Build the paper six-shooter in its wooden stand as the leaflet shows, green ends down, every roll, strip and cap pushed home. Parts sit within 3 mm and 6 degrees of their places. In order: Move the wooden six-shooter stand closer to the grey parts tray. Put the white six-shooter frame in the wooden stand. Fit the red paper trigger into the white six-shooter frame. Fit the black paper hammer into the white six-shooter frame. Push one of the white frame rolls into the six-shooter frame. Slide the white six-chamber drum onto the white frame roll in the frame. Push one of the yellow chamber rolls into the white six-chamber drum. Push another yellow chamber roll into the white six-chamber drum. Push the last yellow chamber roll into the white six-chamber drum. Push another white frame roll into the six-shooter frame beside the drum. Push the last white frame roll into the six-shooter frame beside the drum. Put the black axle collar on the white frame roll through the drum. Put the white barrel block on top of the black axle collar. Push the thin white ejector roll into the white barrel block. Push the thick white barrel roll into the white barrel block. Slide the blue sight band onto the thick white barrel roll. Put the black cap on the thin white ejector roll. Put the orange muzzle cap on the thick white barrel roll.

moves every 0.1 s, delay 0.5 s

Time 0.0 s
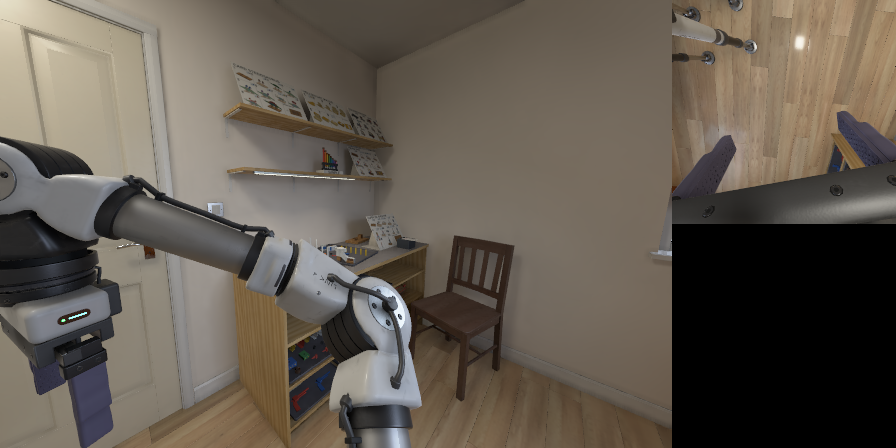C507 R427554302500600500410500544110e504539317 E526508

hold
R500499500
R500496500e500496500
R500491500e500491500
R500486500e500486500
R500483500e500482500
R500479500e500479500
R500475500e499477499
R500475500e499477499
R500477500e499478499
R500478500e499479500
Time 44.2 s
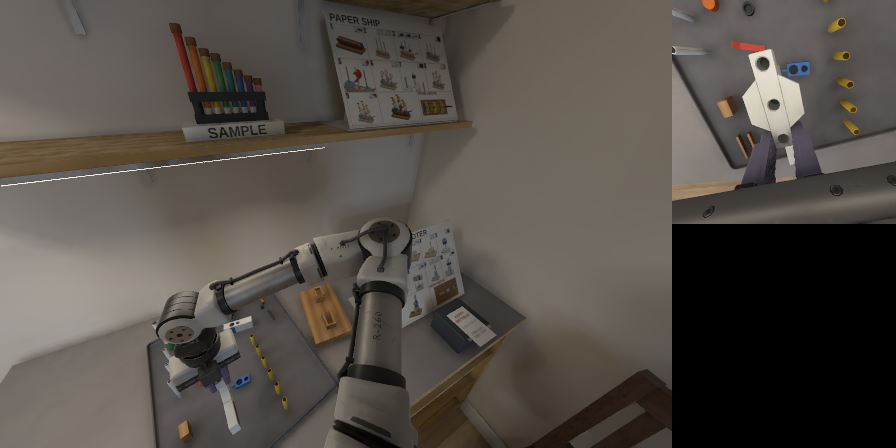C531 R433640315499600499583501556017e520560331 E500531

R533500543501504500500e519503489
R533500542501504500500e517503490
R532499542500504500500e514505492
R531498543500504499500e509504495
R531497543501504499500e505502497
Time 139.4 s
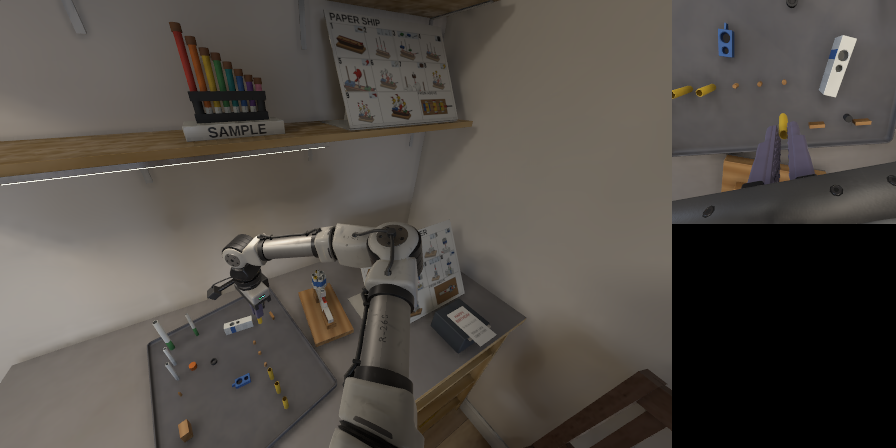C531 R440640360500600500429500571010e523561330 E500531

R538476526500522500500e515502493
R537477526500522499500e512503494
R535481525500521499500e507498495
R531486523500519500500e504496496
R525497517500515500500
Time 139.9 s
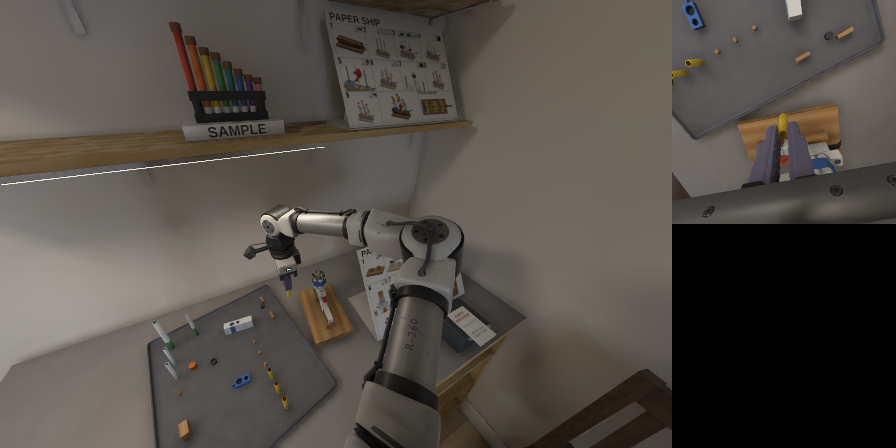C531 R461627374500600500464500593010e535554323 E500531

R518509512500510499500
R509517506500505499500
R503519503
R501513500
hold
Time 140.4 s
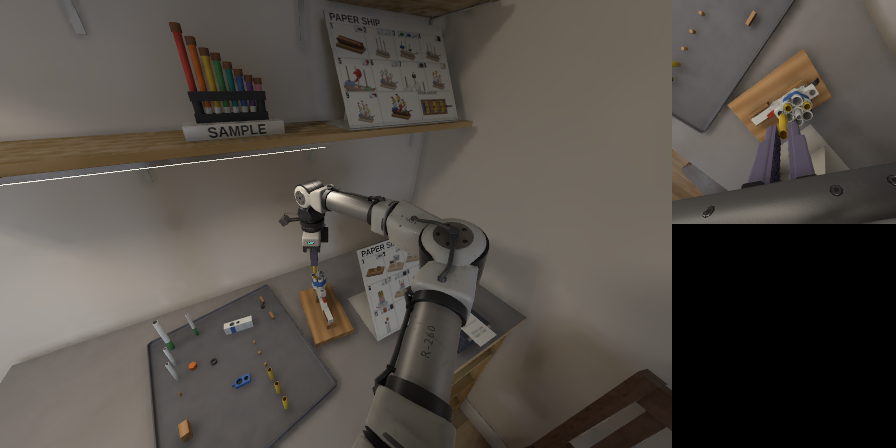C531 R481616388500600500504500600010e540554320 E500531

R500500500
hold
hold
R499502500502500500500
R498504500503500500500
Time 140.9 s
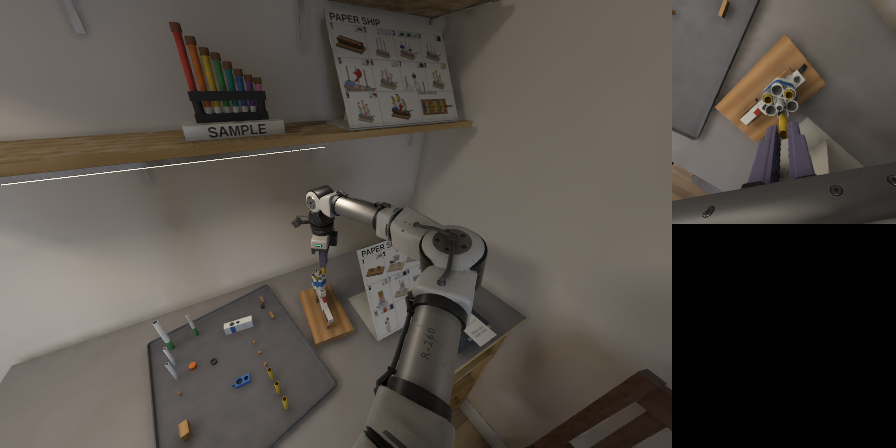C531 R486623391500600499513501599010e542558321 E500531

R499505500
R500505499
R500505500
R500504500
R500503500
R500501500
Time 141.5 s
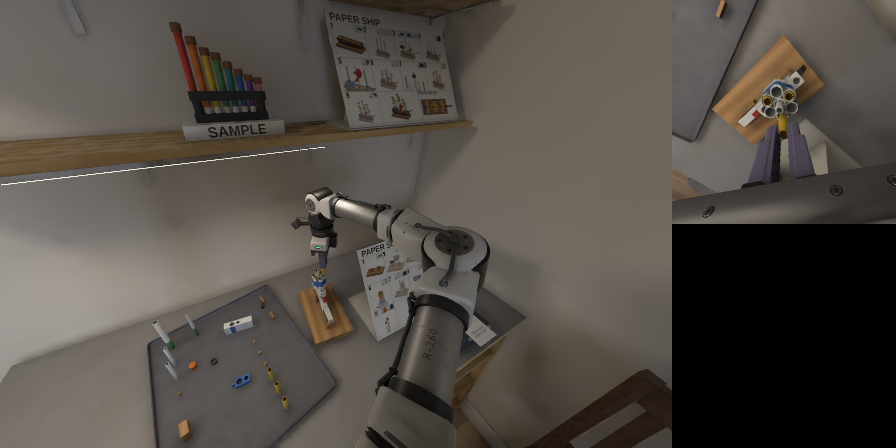C531 R486624391500600502513498599010e542558320 E500531

hold
hold
R500508500e500500500
R500516500
R500518500
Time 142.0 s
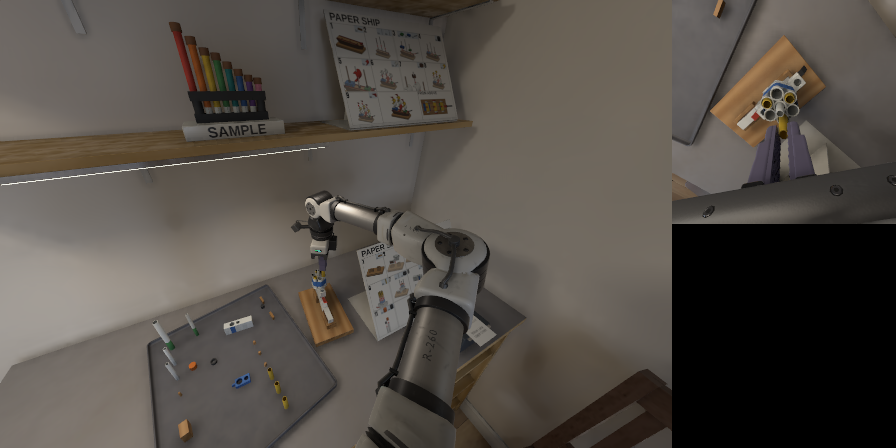C531 R485626391500600502513498599010e543559320 E500531

R500515500
R500509499
hold
hold
hold
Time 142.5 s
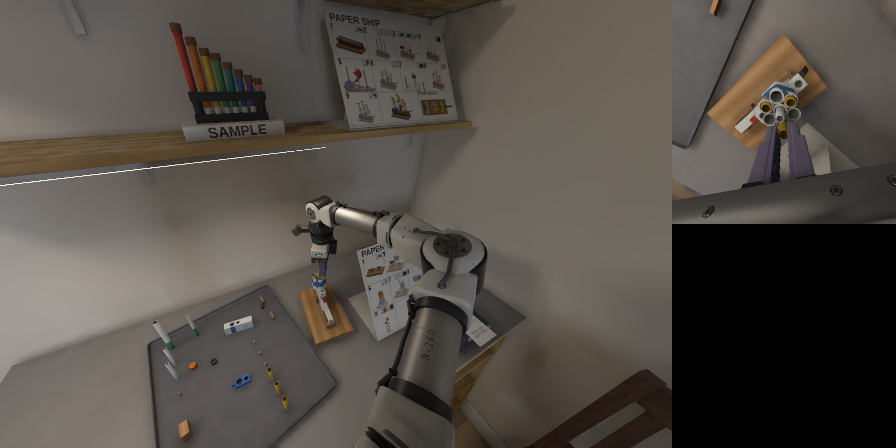C531 R486631391500600502513498599010e543560321 E500531

R500500500500500500514
R500500500500500500507
hold
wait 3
R499493500
R498481499
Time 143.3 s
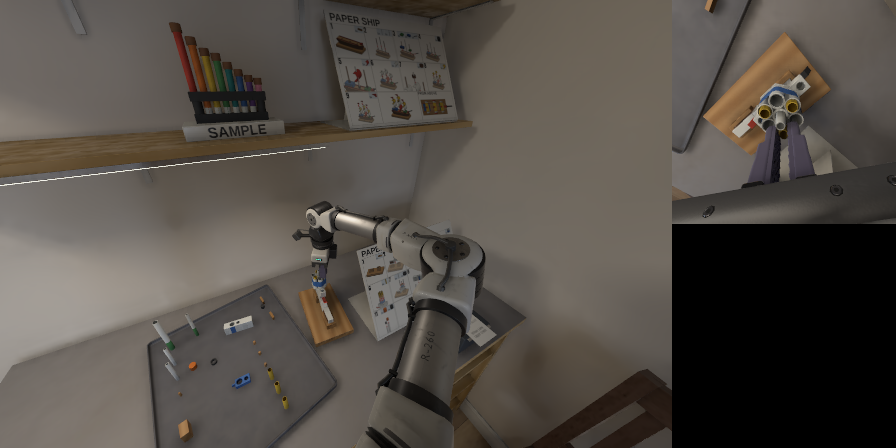C531 R486634391500600502513498599010e543562321 E500531

R496476492500497500500e501485495
R491480483500493500500
R486490473500489500511
R480504462499485500500
R476514456499483500500e507498494
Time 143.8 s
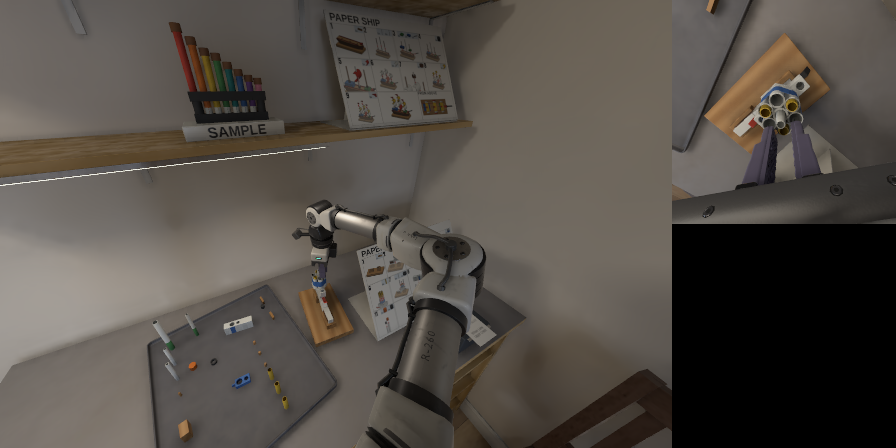C531 R485632391500600502513498599017e543562321 E500531

R474517454499482500500e504500497
R473518453499481500500e502504500
R474520452499481500500e500505502
R475519453499481500500e496504504
R474517454499482500500e492505507
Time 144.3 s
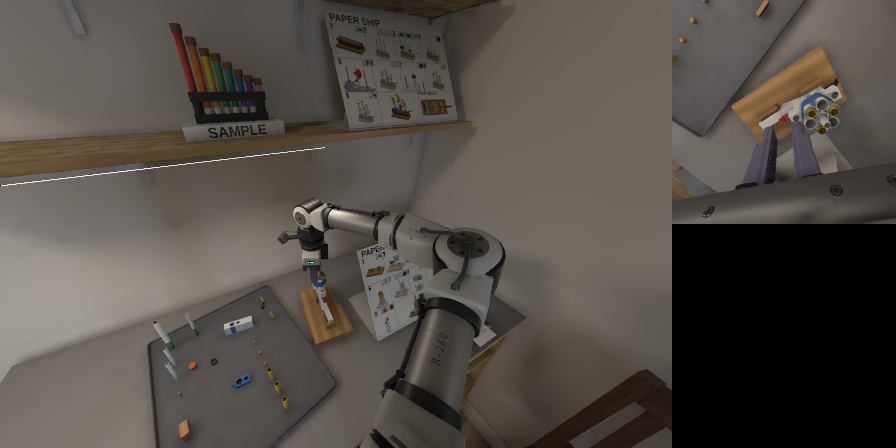C531 R478627377500600502494498600017e545557318 E500531

R473517454499482500500e490506509
R473518453499481500500e485507512
R476520458499483500500e483508513
R481523468499487500500
R488525479499492500500
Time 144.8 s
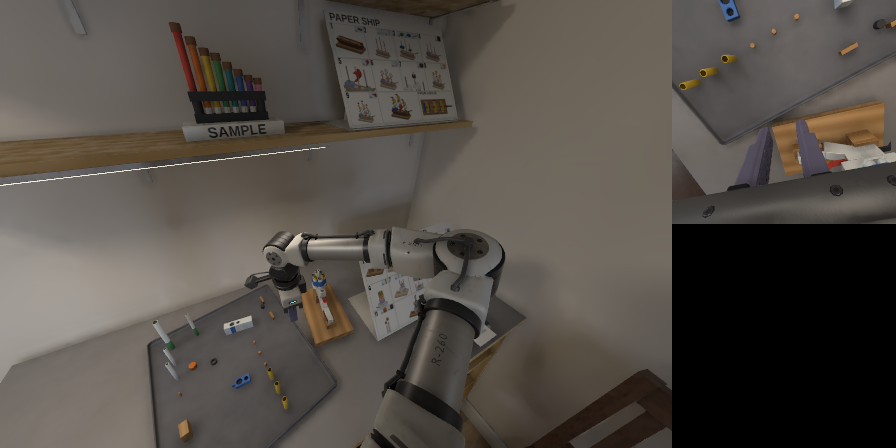C531 R464637351500600501459499591028e546558318 E500531

R494524490500496500500
R498517497
R500508499
hold
hold
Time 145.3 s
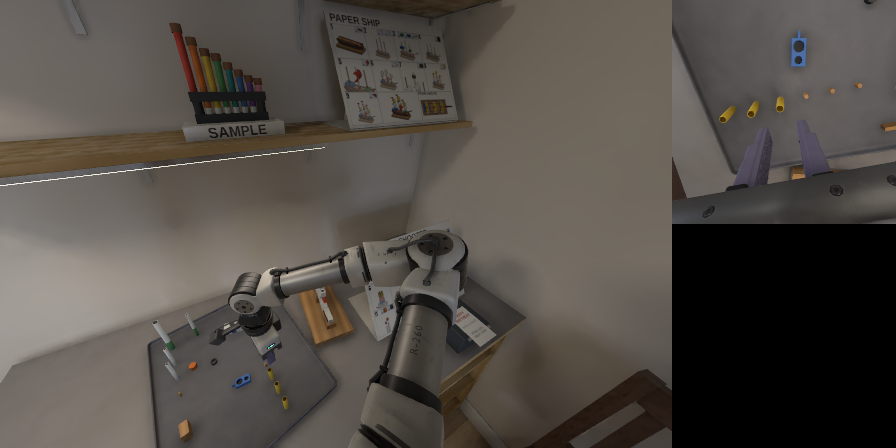C531 R451648330500600500435500576028e538562324 E500531

hold
R501509502500500500492
R502518504e499508502
R502520503e500509502
R502517500e499509502
R501510499e501505501
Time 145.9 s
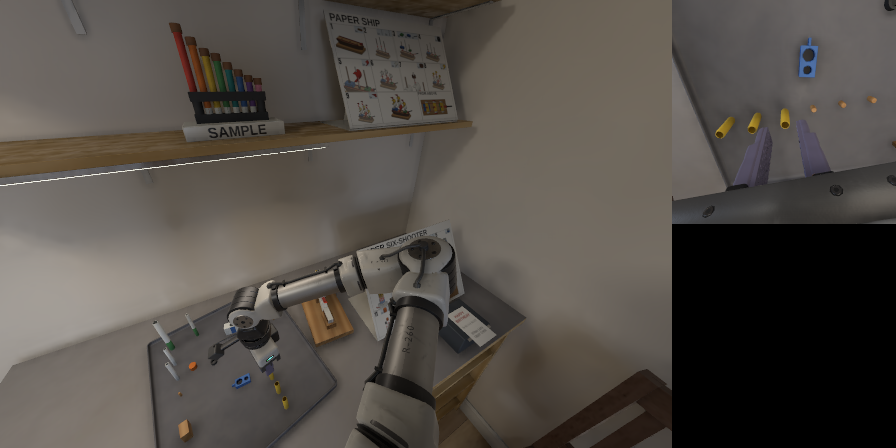C531 R450654329500600500433500574028e536566326 E500531

hold
hold
R500500501500500500494
hold
hold
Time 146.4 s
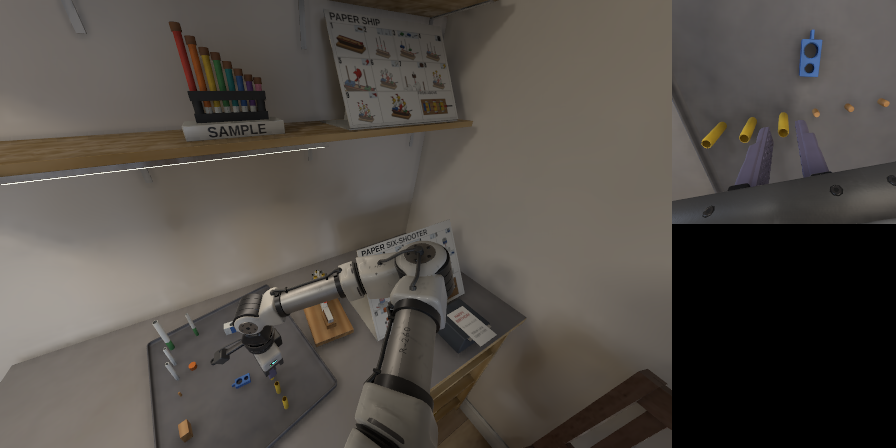C531 R451662329500600500433500574020e535570327 E500531

R500500500500500500496
hold
hold
hold
R500486500
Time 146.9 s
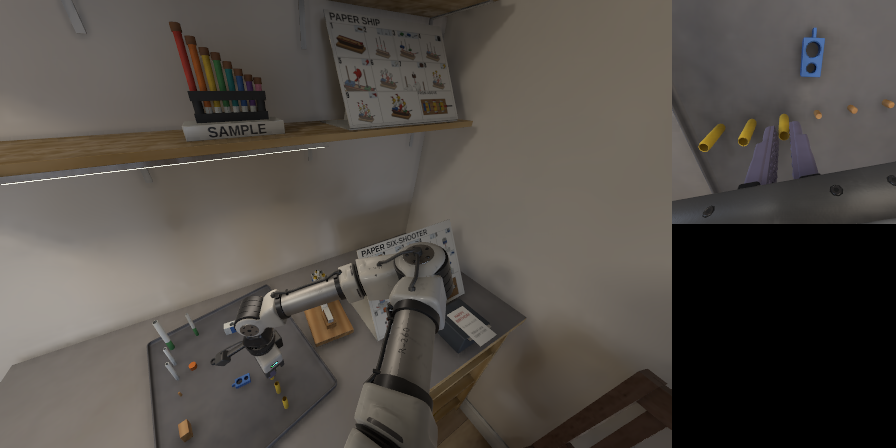C531 R451662329500600500433500574014e535571327 E500531

R500471501500500500496
R503462505500501500500e507477492
R505462511500503500500e510476490
R510467523500507500500e511482489
R514473533499510500500e512489490
